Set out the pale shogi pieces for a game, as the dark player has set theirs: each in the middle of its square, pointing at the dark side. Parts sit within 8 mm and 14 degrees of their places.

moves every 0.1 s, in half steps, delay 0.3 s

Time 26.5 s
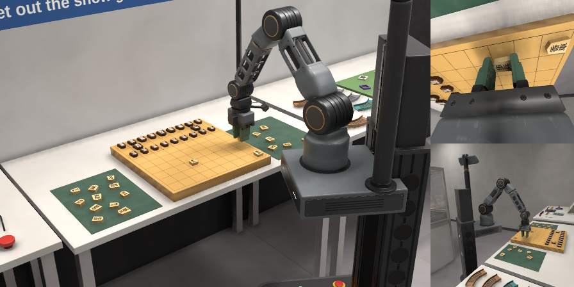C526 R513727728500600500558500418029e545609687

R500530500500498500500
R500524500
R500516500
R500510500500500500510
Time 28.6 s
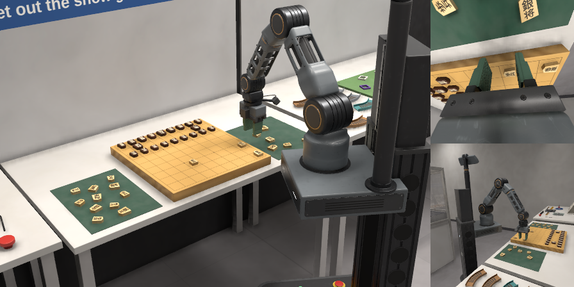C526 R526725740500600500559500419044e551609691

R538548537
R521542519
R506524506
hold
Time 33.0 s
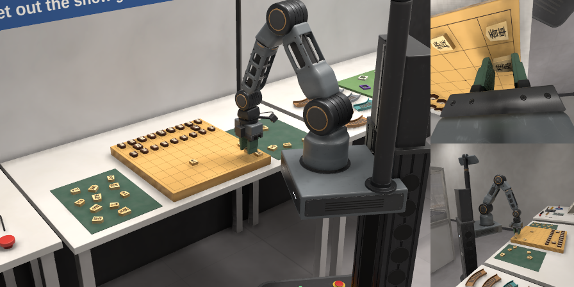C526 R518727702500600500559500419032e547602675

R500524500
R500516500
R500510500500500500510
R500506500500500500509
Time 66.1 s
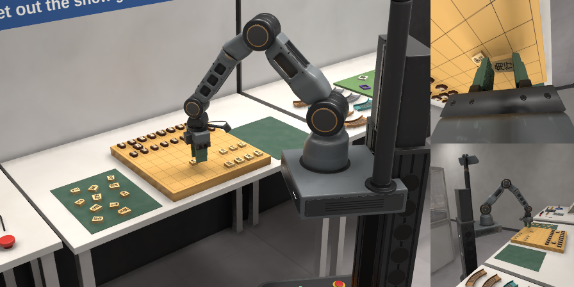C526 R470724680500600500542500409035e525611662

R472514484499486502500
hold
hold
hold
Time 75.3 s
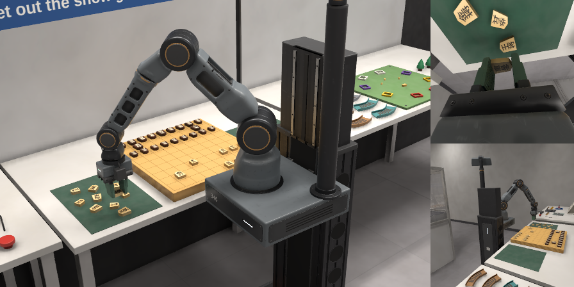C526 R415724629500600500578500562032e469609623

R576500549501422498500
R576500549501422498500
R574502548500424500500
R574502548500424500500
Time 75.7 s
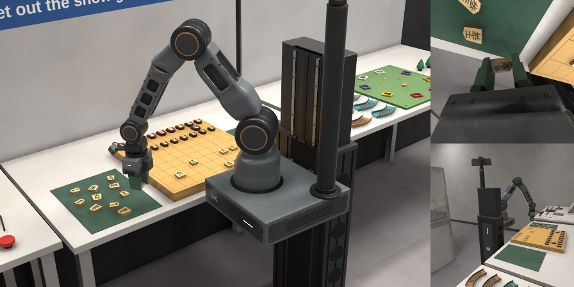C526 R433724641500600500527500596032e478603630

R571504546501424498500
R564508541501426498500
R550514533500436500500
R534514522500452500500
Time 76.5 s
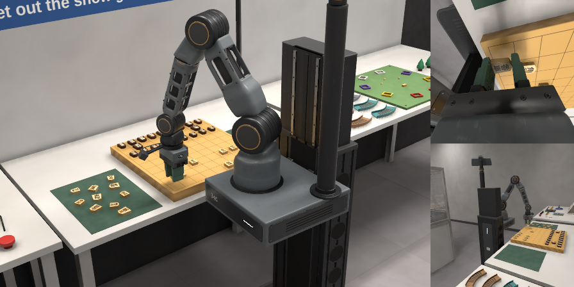C526 R456727656500600500441500581032e487600638

R497512501
R497526501
R499530502
R499524502
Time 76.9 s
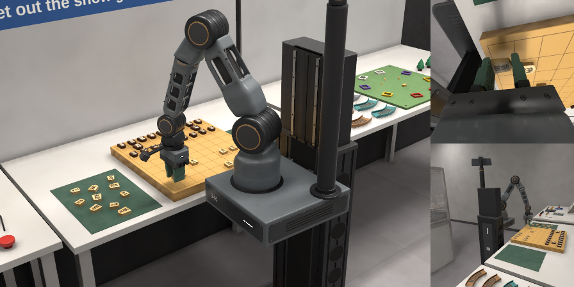C526 R456728656500600501441500580032e486600639

R500516500
R500510500500500500510
R500504500500500500509
hold
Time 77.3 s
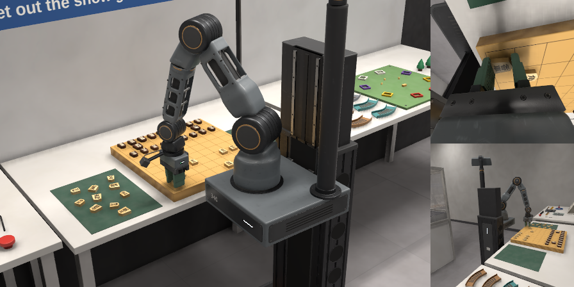C526 R456733656500600501441500580032e482604641

R500500500
hold
hold
hold
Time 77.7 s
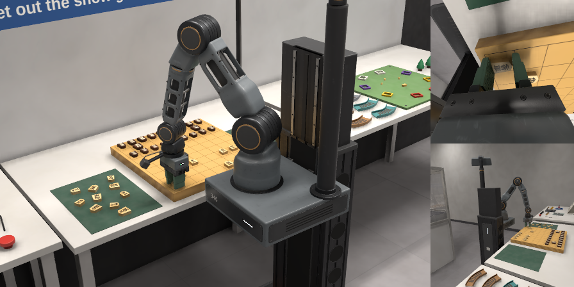C526 R456734656500600501441500580039e482604641

hold
R500478500
R496460500
R472456499500498500500
R442468498498496499500
R410482499498494499500
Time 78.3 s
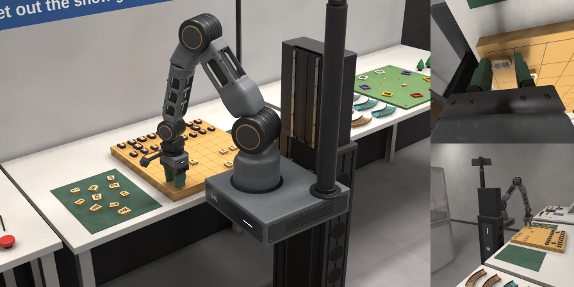C526 R456731656500600501441500580041e483603641

R391492499500492500500
R380500501500492500500
R381508499499492502500
R393524500499490502500
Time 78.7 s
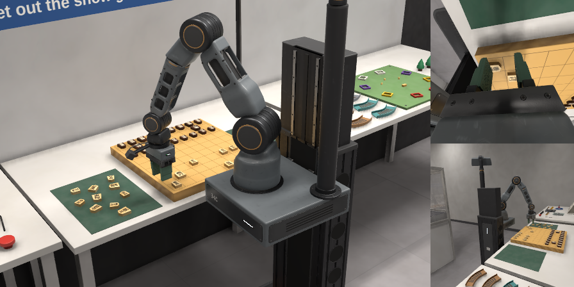C526 R439725656501600500437500578041e481603637

R410540499499490502500
R441548500500492500500
R468544501
R488528500501498503500
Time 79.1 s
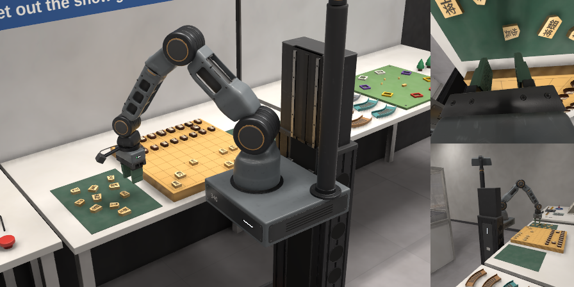C526 R419728656501600500433501574041e471610638

hold
hold
hold
R500514500
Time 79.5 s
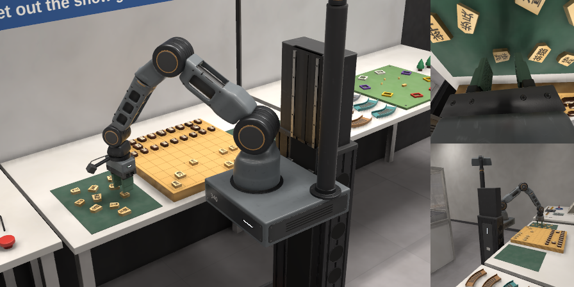C526 R413736656500600500431500572041e463619639

R498528499
R498530499
R500524500500500500481
R500514500
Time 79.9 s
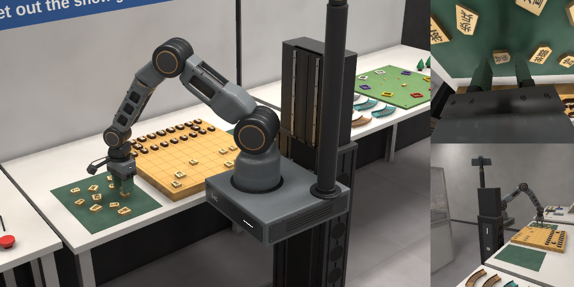C526 R413738656500600500431500572041e463619639

R500508500
hold
hold
R500500500
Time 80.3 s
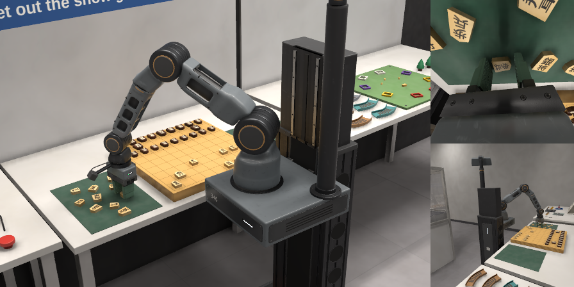C526 R413742656500600500431500572041e460623640

hold
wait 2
R500476500
R502450501
R508434505500502500500
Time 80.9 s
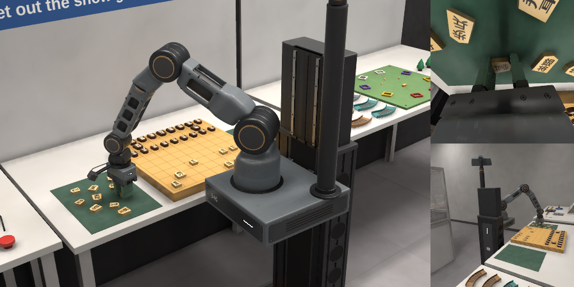C526 R413742656500600500431500572029e460623640

R520436513500504500500
R544444528500506500500
R566454542501508498500
R577474550499508497500
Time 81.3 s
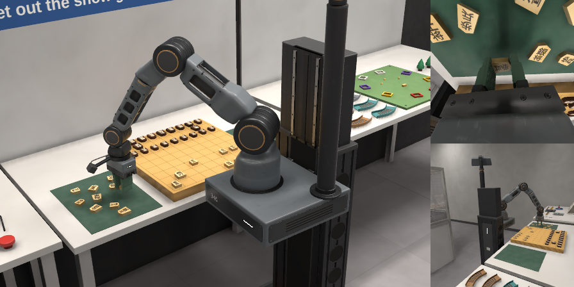C526 R414732656500600500431500573029e466615638

R582492553498508499500
R581504552500510500500
R574508548501510498500
R556512539501506498500
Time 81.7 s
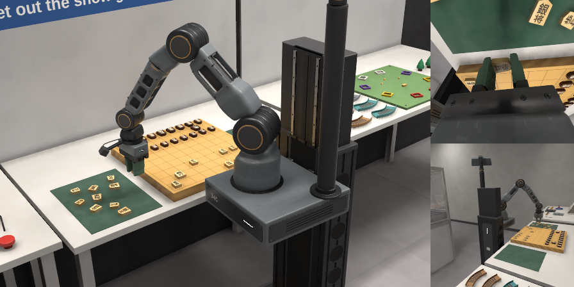C526 R427724665500600500435500576029e477608642

R536516526501504498500
R518512512
R508504503500502500500
hold
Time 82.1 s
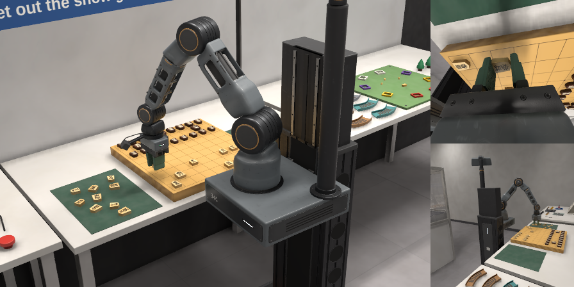C526 R441726674500600500440500580029e481606647

hold
R497514501
R497528501
R497532501
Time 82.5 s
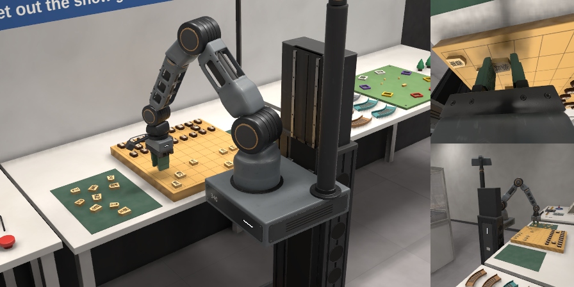C526 R443727675500600500441500581029e481607647

R500524500
R500516500
R500510500500500500510
R500506500500500500509
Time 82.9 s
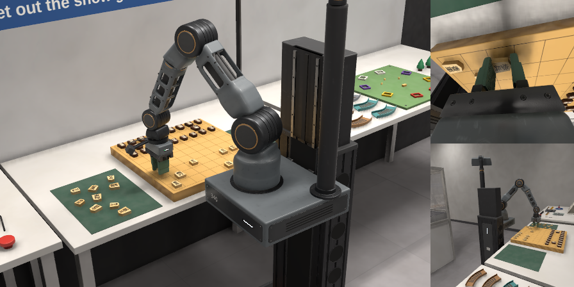C526 R442731675500600500441501581029e479609649

hold
hold
hold
hold
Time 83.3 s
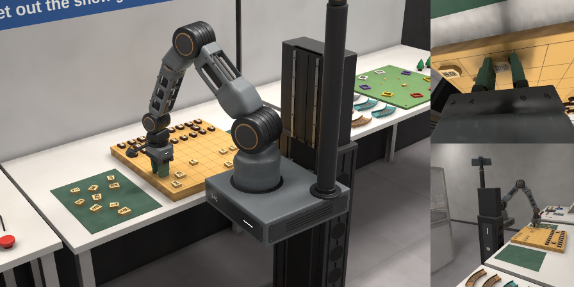C526 R442734675500600500441500581029e477611650

hold
hold
hold
hold
hold
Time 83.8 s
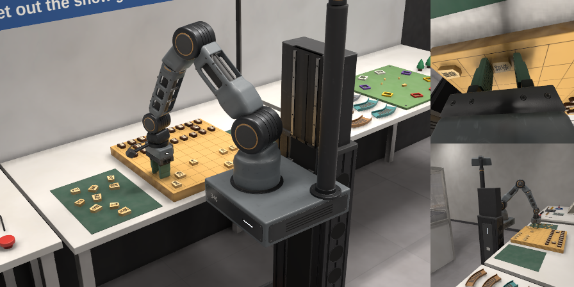C526 R442734675500600500441500581038e477611650

hold
R500478500
R495458497500502500500
R473454487502512501500
R445466474500524500503
R416482460500536500500
R398492451500546500500
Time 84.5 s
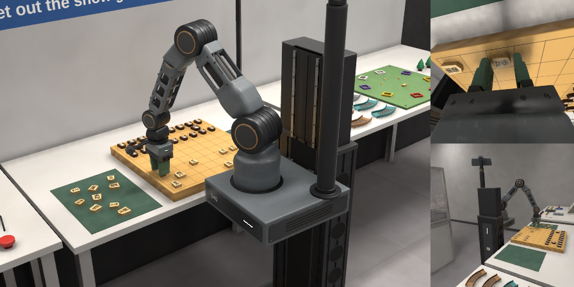C526 R442730675500600500441500581038e479608648

R390498446500550500500
R389500447500550500500
R389500447499552502500
R389500447499552502500
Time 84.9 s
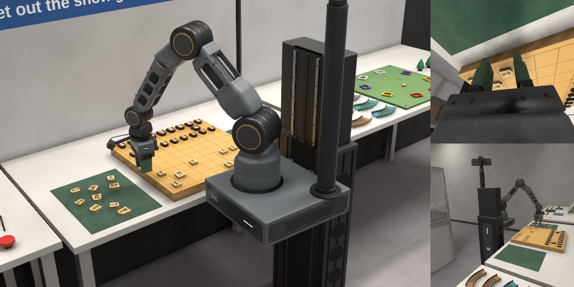C526 R424725666500600500467500594039e472611641

R387502446500552500500
R389510447500552500500
R400526452501550503500
R416540460501550503500
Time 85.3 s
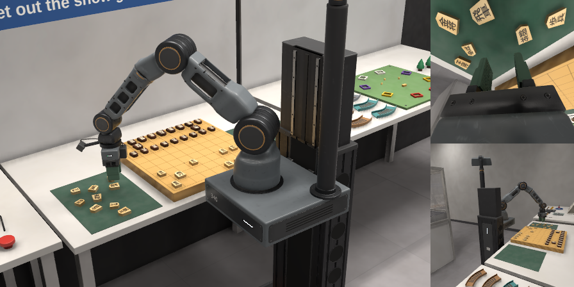C526 R403725656500600500499500600041e463618637

R444548473499542502500
R468546487499532502500
R488530497499518502500
hold
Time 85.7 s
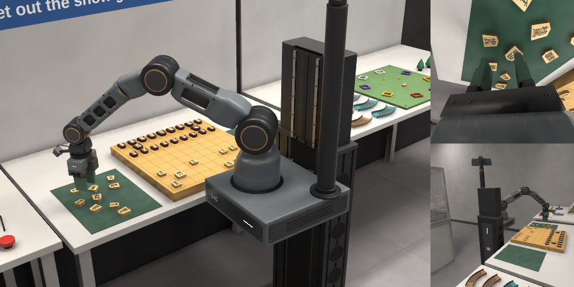C526 R383729646501600500535499594041e452632632

hold
hold
hold
hold
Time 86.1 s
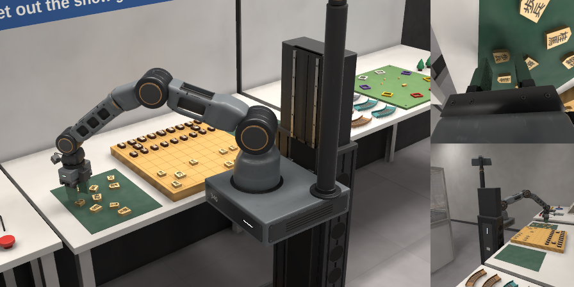C526 R379736644500600500549500587041e449639632

R501514498
R499528497500502500500
R499532497
R500522500500500500481
R500514500
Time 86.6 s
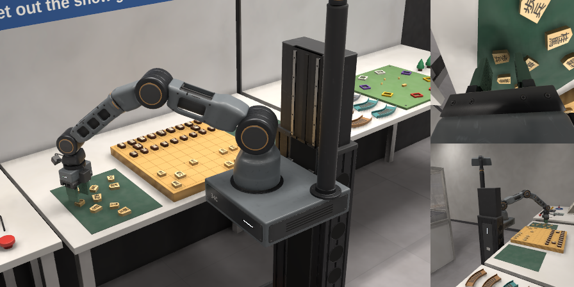C526 R379738644500600500548500587041e449640632

R500508500
hold
hold
hold
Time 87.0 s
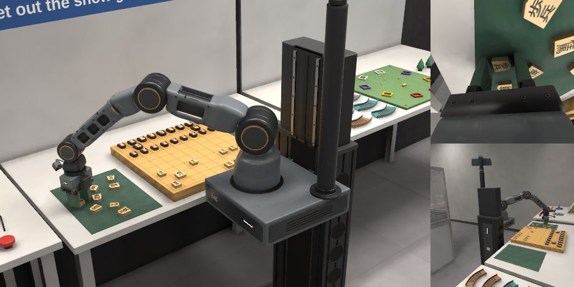C526 R379742644500600500549500587036e447643632

hold
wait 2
R500474500
R502448501
R511432505500492500500
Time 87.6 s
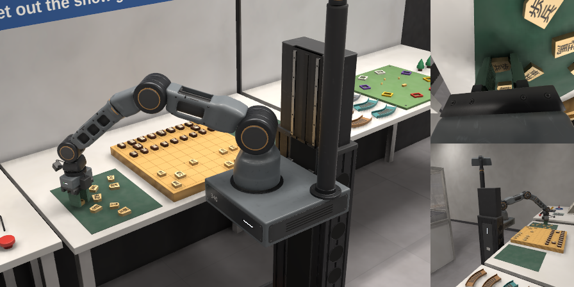C526 R379742644500600500549500587029e447643632

R527436513501482498500
R554444530500472500500
R582458546500466500500
R600476555500462500500
